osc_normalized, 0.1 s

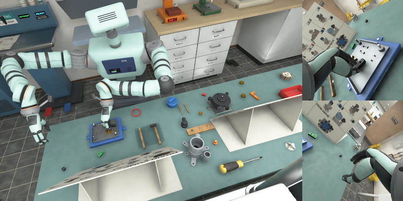R 559 -316 138, 0 0 -100, 99 13 0, 48, tips 13 9 104, 18 69 105, 4 70 105. L 477 -71 44, 3 1 -100, -99 12 -3, 6, tips 13 -29 104, 17 -48 105, 4 -48 105. Base. Camera 973 164 738, -67 0 -74, 9 99 -8

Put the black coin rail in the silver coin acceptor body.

[0.000, 0.000, 0.000, 0.000, 0.000, 0.000, -0.18, 0.000, 0.000, 0.000, 0.000, 0.000, 0.000, 0.000, 0.000, 0.000, 0.003, 0.000, -0.007, 0.000, 0.000, 0.000, 1.00, 0.000, 0.000, 0.000, 0.000, 0.000, 0.000, 0.000, 0.000, 0.000, 0.000, 0.000, 0.000]
